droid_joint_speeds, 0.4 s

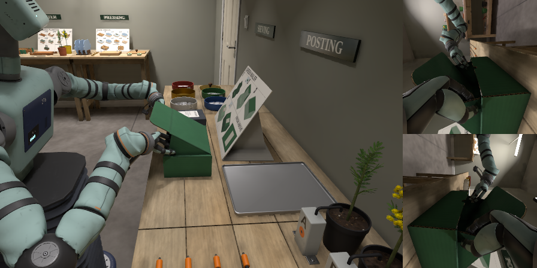R joints 51 51 -40 129 49 -53 -2, 514 -45 917, 75 17 -64, 3 96 28, 1, tips 13 35 103, 17 47 104, 3 49 105. L joints 35 66 -20 119 103 -40 -61, 530 171 915, 71 -28 -64, 13 95 -28, 1, tips 11 -35 102, 17 -47 104, 3 -49 105. Torso joints 166. Base. Camera 497 -754 1318, 13 89 -44, 99 -14 1

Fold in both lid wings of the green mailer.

[0.00, 0.00, 0.00, 0.01, 0.00, -0.01, 0.01, 0.87, -0.001, -0.020, 0.002, 0.000, 0.016, 0.001, 0.000, 0.016, 0.000, -0.01, 0.01, 0.01, 0.02, -0.01, 0.01, 0.01, 0.88, 0.000, 0.019, 0.003, 0.000, -0.014, 0.002, 0.000, -0.015, 0.001, 0.000, 0.000, 0.000, 0.000]
